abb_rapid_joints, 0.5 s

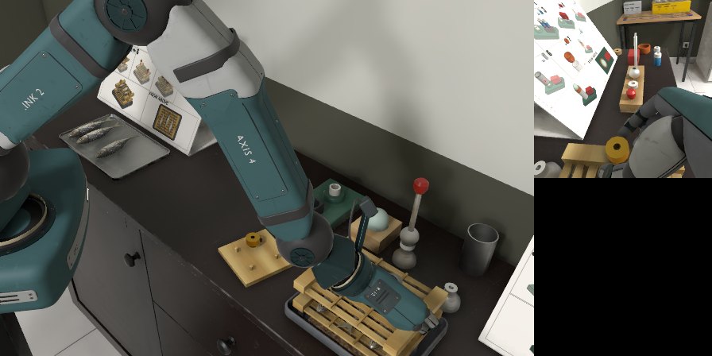R joints 17 41 115 -25 64, 651 -137 961, 57 40 -72, 45 -88 -13, 23, tips 15 20 124, 15 74 125, 6 44 73. Torso joints 708. Base. Camera 343 -625 1597, 12 79 -60, 99 -15 1
MoveAbsJ [16.5,40.8,115.0,-25.1,64.2], vmax, fine, tool0;
g_MoveTo 23.4;
Set_thumb [15.1,20.2,124.0];
Set_index [14.9,73.7,125.1];
Set_middle [6.1,43.6,73.3];
Set_torso [708.2];
Set_base [0.0,0.0,0.0];

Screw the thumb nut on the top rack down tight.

MoveAbsJ [16.1,39.8,104.0,0.7,39.7], vmax, fine, tool0;
g_MoveTo 23.5;
Set_thumb [15.2,20.1,124.0];
Set_index [14.8,74.2,125.1];
Set_middle [6.6,43.4,74.4];
